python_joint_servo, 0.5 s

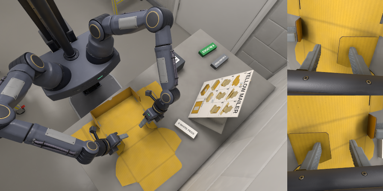R joints 13 56 26 83 -7 43 8, 552 -36 70, 1 59 -81, 1 81 59, 52. L joints 17 53 21 81 0 50 -5, 555 106 71, -1 -59 -81, 1 81 -59, 52. Torso joints 508. Base. Camera 730 -33 964, -31 23 -92, 59 80 0
right.servo_j([0.220, 0.975, 0.448, 1.445, -0.123, 0.749, 0.136])
right.gripper.move(0.052)
left.servo_j([0.295, 0.920, 0.360, 1.410, -0.001, 0.869, -0.080])
left.gripper.move(0.052)
torso.move(0.508)
base.move(0.000, 0.000, 0.000)

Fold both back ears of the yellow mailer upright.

right.servo_j([0.221, 1.048, 0.451, 1.431, -0.116, 0.697, 0.114])
left.servo_j([0.299, 0.985, 0.367, 1.409, 0.009, 0.815, -0.102])
